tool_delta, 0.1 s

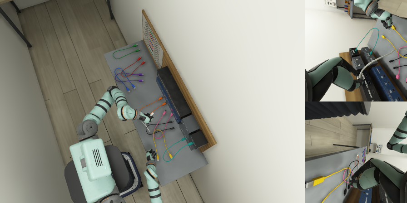R 47 1627 225, 55 70 45, -63 0 78, 0, tips 13 32 105, 14 47 106, 5 36 63. L 16 1384 421, 47 71 53, -75 0 66, 1, tips 13 -29 104, 14 -47 105, 5 -38 53. Base. Camera 2576, 2 94 35, 100 -2 0

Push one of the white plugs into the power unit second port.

R500500500t500500501i500500500m500500500 L474500476509500509499t505476489i505524487m500500500 B500500500
